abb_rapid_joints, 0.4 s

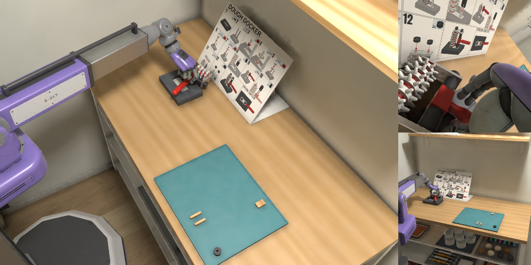R joints -3 85 233 -38 -82 83, 789 -75 63, -6 -2 -100, 23 -97 1, 31, tips 15 24 122, 24 71 123, 7 71 123, -8 32 78, -18 32 71. Torso joints 708. Base. Camera -21 -940 1172, 45 44 -78, 70 -71 0
MoveAbsJ [-2.7,84.9,232.6,-37.6,-82.0,82.6], vmax, fine, tool0;
g_MoveTo 31.4;
Set_thumb [14.7,24.2,121.6];
Set_index [24.0,70.7,122.7];
Set_middle [6.6,70.5,123.3];
Set_ring [-8.3,31.6,77.6];
Set_little [-17.8,31.9,70.7];
Set_torso [708.1];
Set_base [0.0,0.0,0.0];

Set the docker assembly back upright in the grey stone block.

MoveAbsJ [-2.8,84.0,244.7,-38.0,-84.4,80.7], vmax, fine, tool0;
g_MoveTo 31.5;
Set_thumb [14.8,23.8,122.1];
Set_index [23.9,69.9,123.0];
Set_middle [6.6,70.6,123.3];
Set_ring [-8.3,31.6,77.7];
Set_little [-17.8,31.9,70.8];
Set_base [0.2,0.0,0.0];
